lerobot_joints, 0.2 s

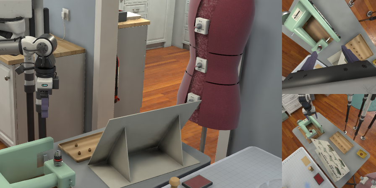R joints 49 97 -79 110 100 -99 -13, 697 48 289, 0 -1 -100, -97 25 0, 80. Torso joints 664. Base. Camera 2051 -250 901, -84 41 -37, 41 91 7
{"j1.pos": 49.0, "j2.pos": 96.7, "j3.pos": -78.6, "j4.pos": 109.6, "j5.pos": 99.9, "j6.pos": -99.0, "j7.pos": -13.4, "grip.pos": 72, "t1.pos": 663.7, "forward.pos": 0.0, "left.pos": 0.0, "turn_left.pos": 0.0}

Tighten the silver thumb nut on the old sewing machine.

{"j1.pos": 53.2, "j2.pos": 99.6, "j3.pos": -77.8, "j4.pos": 114.9, "j5.pos": 104.0, "j6.pos": -97.4, "j7.pos": -11.8, "grip.pos": 72, "t1.pos": 664.5, "forward.pos": 0.0, "left.pos": 0.0, "turn_left.pos": 0.0}
